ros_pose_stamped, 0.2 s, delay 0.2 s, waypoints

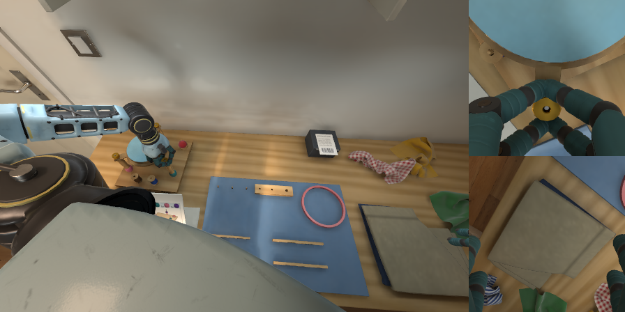R 377 -439 283, 0 0 -100, 50 87 0, 112, tips 19 -66 131, 19 66 131, -19 66 131, -19 -66 131. L 292 432 142, 0 0 -100, 100 -9 0, 0, tips 19 2 130, 19 -5 131, -19 -2 130, -19 5 131. Base. Head 29 57. Camera 112 34 717, 47 26 -84, 48 -88 0
right_pose: {position: {x: 0.3774, y: -0.4390, z: 0.2828}, orientation: {x: 0.257, y: 0.966, z: 0.002, w: 0.002}}
right_gripper: {position: 0.1117}
right_thumb: {thumb_x: 0.0186, thumb_y: -0.0659, thumb_z: 0.1311}
right_index: {index_x: 0.0186, index_y: 0.0657, index_z: 0.1312}
right_middle: {middle_x: -0.0186, middle_y: 0.0657, middle_z: 0.1312}
right_ring: {ring_x: -0.0186, ring_y: -0.0657, ring_z: 0.1312}
left_pose: {position: {x: 0.2917, y: 0.4324, z: 0.1422}, orientation: {x: 0.739, y: 0.673, z: 0.000, w: 0.001}}
left_gripper: {position: 0.0000}
left_thumb: {thumb_x: 0.0192, thumb_y: 0.0024, thumb_z: 0.1295}
left_index: {index_x: 0.0186, index_y: -0.0054, index_z: 0.1306}
left_middle: {middle_x: -0.0186, middle_y: -0.0025, middle_z: 0.1305}
left_ring: {ring_x: -0.0186, ring_y: 0.0052, ring_z: 0.1306}
base: {forward: 0.0000, left: 0.0000, turn_left: 0.000}
head: {pan: 0.500, tilt: 1.000}

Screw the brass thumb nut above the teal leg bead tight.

right_pose: {position: {x: 0.3778, y: -0.4398, z: 0.2823}, orientation: {x: 0.256, y: 0.967, z: 0.003, w: 0.001}}
left_pose: {position: {x: 0.2927, y: 0.4312, z: 0.1424}, orientation: {x: 0.736, y: 0.677, z: 0.000, w: 0.002}}
left_gripper: {position: 0.0200}
left_thumb: {thumb_x: 0.0187, thumb_y: 0.0192, thumb_z: 0.1313}
left_index: {index_x: 0.0186, index_y: -0.0183, index_z: 0.1311}
left_middle: {middle_x: -0.0186, middle_y: -0.0178, middle_z: 0.1309}
left_ring: {ring_x: -0.0186, ring_y: 0.0160, ring_z: 0.1308}
head: {pan: 0.499, tilt: 0.998}
